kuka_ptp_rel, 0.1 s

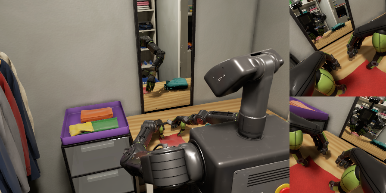R joints 68 17 -83 53 59 -21 36, 701 -30 836, 20 36 -91, 93 23 30, 50, tips 15 14 124, 21 79 125, 4 79 126, -13 80 122, -28 82 109. L joints 54 15 -51 56 48 -33 18, 699 55 835, 21 -36 -91, -93 21 -30, 50, tips 14 -14 124, 21 -79 125, 4 -80 125, -13 -80 122, -28 -82 110. Torso joints 405. Base. Camera -412 358 1580, 90 -17 -40, -21 -98 -6

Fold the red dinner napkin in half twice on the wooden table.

R: PTP_REL {A1 0.21, A2 0.76, A3 0.39, A4 1.33, A5 -1.02, A6 -0.38, A7 0.84}
R: GRIP(54.2)
R: SET_thumb({thumb_x 0.3, thumb_y -1.3, thumb_z 0.0})
R: SET_index({index_x 0.0, index_y 1.4, index_z 0.0})
R: SET_middle({middle_x 0.0, middle_y 1.2, middle_z 0.0})
R: SET_ring({ring_x 0.0, ring_y 1.3, ring_z 0.0})
L: PTP_REL {A1 -0.16, A2 0.58, A3 0.23, A4 1.62, A5 -1.24, A6 -0.40, A7 0.98}
L: GRIP(53.8)
L: SET_ring({ring_x 0.0, ring_y -1.0, ring_z 0.0})
